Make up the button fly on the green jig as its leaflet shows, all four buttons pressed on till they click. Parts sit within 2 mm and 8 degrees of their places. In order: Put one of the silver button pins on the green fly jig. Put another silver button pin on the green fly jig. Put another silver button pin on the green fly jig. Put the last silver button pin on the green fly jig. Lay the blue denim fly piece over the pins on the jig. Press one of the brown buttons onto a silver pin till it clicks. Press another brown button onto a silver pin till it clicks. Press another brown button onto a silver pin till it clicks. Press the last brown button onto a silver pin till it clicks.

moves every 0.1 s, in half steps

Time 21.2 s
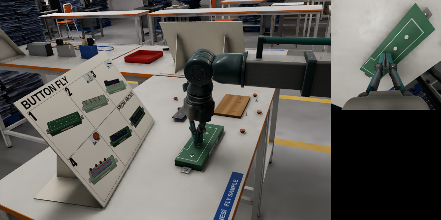C526 R517608419496598517596499529001e543553402

R502508494
hold
R501504496
hold
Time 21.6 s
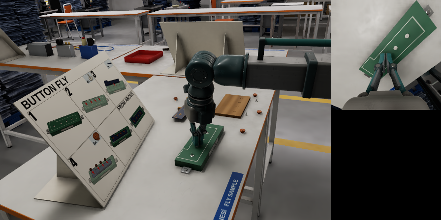C526 R517608418495598518596499529001e544554401

hold
hold
R498504499
hold
R497504498
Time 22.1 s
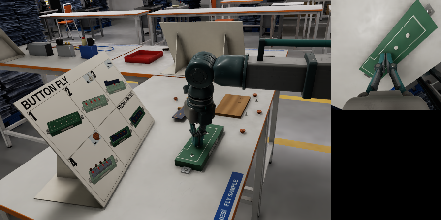C526 R517609418496598517596499529001e544554401

hold
hold
R498502499500500500514
R498502499500500500506
hold
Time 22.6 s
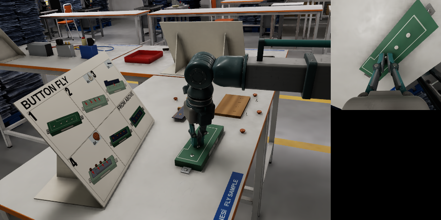C526 R517609418496598517596499529012e543554401

R500502500
R502494501
R500484503
R507468508498500499500
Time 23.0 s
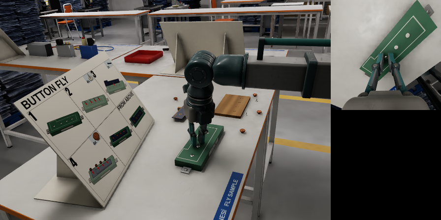C526 R517608418496598517596499529012e543554401

R516456518496500499500
R535456540496500499505
R556468565496500499500
R573486585494500498500
